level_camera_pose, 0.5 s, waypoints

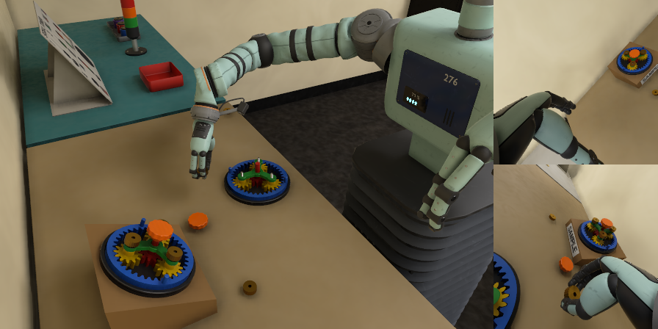R -99 541 707, -2 100 0, -28 -1 -96, 19, tips 13 24 104, 18 55 105, 3 56 105. L 213 246 279, 0 100 0, 90 0 44, 81, tips 13 10 103, 18 -89 104, 3 -90 105. Base. Camera 620, 0 60 80, 100 0 0
R475635427498600500472499404019t500500500i500500500m500500500 L553562320500600500590500544081t500500500i500500500m500500500 B500500500

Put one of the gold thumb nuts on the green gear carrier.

R497636435500600500492500400003t500509498i500495498m500496499
